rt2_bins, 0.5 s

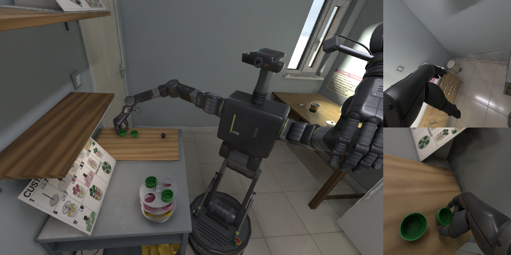R 237 -758 41, 0 0 -100, 100 -10 0, 31, tips 15 14 125, 15 78 126, 6 44 74, -10 40 66, -21 39 59. L 419 243 580, 0 0 -100, -100 0 0, 96, tips 15 12 123, 21 -106 124, 4 -106 125, -13 -107 122, -28 -104 102. Base. Camera 823 132 783, -72 -42 -56, -55 83 9

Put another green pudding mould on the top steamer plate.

0 131 133 144 128 128 126 219 129 137 126 129 120 127 128 128 126 128 128 126 128 128 126 128 128 128 128 128 128 0 128 128 128 128 128 128 128 128 128 128 128 128 128 128 128 128 128 128
